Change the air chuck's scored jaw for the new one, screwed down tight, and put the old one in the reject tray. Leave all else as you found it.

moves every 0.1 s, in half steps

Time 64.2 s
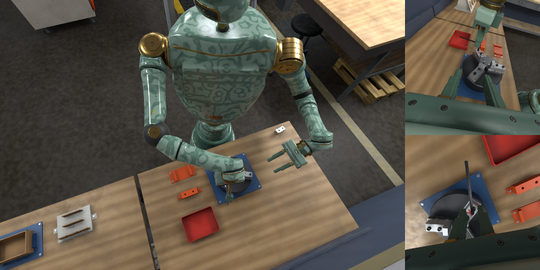C563 R527724298502600499401501486022e459657325 L572710313420550467462500593042e619698401

R493468497
R483476486503500500500
R475492480503500500479
R475500480
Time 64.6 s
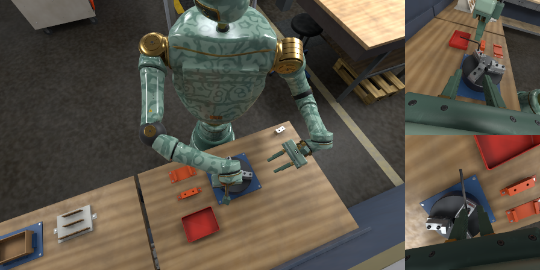C563 R523720295502600500401502486005e456655325 L572710313420550467462500593042e619698401

R480502484
R489502491
hold
hold
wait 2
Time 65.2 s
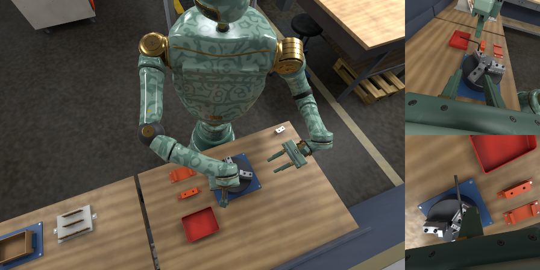C563 R521720293502600500401502486000e455655325 L572710313420550467462500593042e619698401

R499510502
R497522503
R497530503e503510503
R497530500500502500500
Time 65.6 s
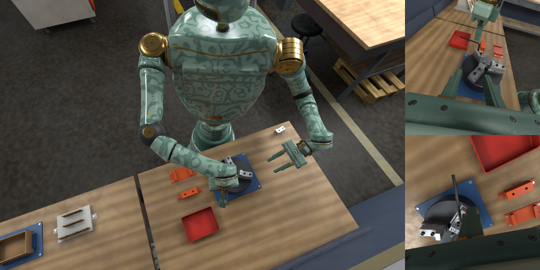C563 R521725293502600500401502486000e455657325 L572710313420550467462500593042e619698401

R504520498500504500500
R509508495500506500500
R518500491500508500500
R526498493500512500500
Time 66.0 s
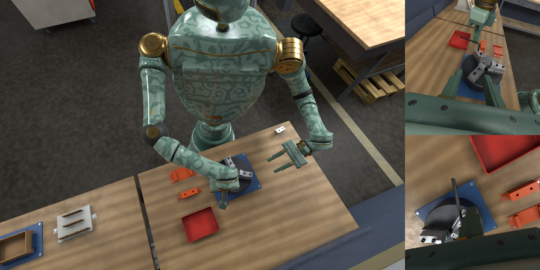C563 R522727292501600500400502491000e459658326 L572710313420550467462500593042e619698401

R535498498500516500500
R543498504500520500500
R545498518498522499500
R541498533498524499500
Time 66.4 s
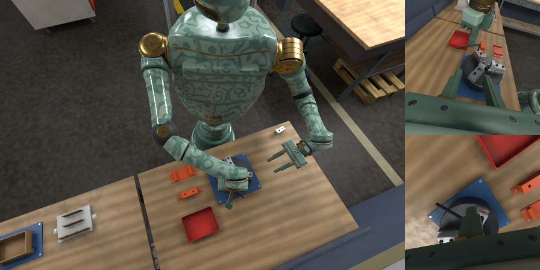C563 R531727293502600501400502505000e467658326 L572710313420550467462500593042e619698401

R526498547500526500500
R510498554500526500500
R489500555500526500500
R470500547500526500500
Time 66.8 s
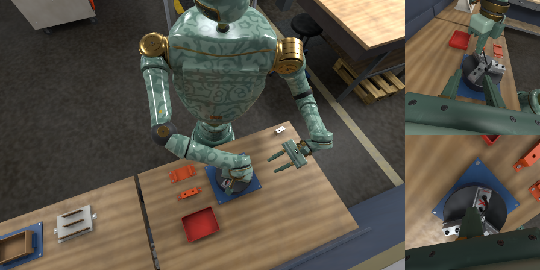C563 R534727304502600500403502524000e464657326 L572710313420550467462500593042e619698401

R454500532502526501500
R445498515502526501500
R443500490502528501500
R450500473500528500500
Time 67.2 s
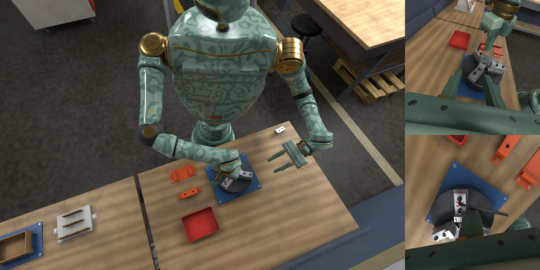C563 R523727307501600500410501543000e453656325 L572710313420550467462500593042e619698401

R465500457500526500500
R483498448502526501500
R505498445502526501500
R527498450500526500500
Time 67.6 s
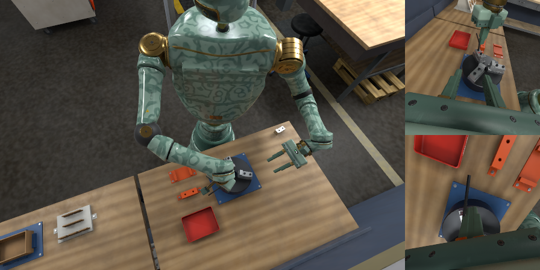C563 R519727297501600501420501560000e453655325 L571710313420550467462500593042e619698401

R543500465498528499500
R552500483498528499500
R555498505497526500500
R551498526499526502500
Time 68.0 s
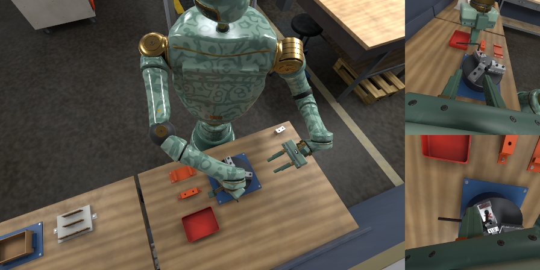C563 R529727293502600501434500575000e466656325 L572710313420550467462500593042e619698401

R537498543500526500500
R520498552498526499500e497488495
R497498554498526499500
R479500552500528500500
